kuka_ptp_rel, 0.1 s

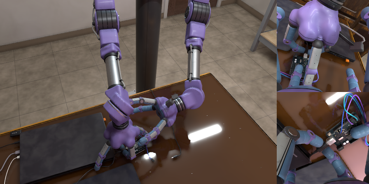R joints 55 2 27 31 -94 1, 763 -276 8, 5 2 -100, 91 42 6, 6, tips 0 -13 163, 125 1 173, -3 12 162, -127 0 172. L joints 48 -17 18 -122 69 -151, 716 -221 110, 20 -96 -20, -35 -26 90, 185, tips 0 110 179, 110 0 179, 0 -95 183, -110 0 179. Camera 1271 -327 904, -67 14 -73, 20 98 1

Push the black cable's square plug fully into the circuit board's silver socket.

R: GRIP(0.0)
R: SET_index({index_x -1.1, index_y 0.5, index_z 0.3})
R: SET_ring({ring_x 1.8, ring_y -0.1, ring_z 1.1})
L: GRIP(195.4)
